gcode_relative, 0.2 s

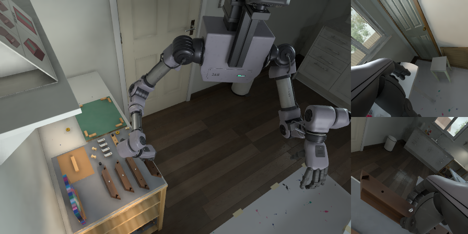R 258 -379 91, -2 3 -100, -51 86 3, 26, tips 15 26 124, 22 67 125, 5 67 125, -12 43 56, -28 40 51. L 520 209 436, 0 0 -100, -100 0 0, 96, tips 15 12 123, 26 -105 124, 5 -106 125, -16 -106 122, -40 -102 103. Base. Camera 911 -323 1142, -67 8 -73, 3 100 8

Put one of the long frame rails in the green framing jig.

T1 G91 G1 X0.0 Y0.0 Z0.0 A0.0 B0.0 C0.0 S11.1
M100 (base) -8.2 -5.8 -1.2
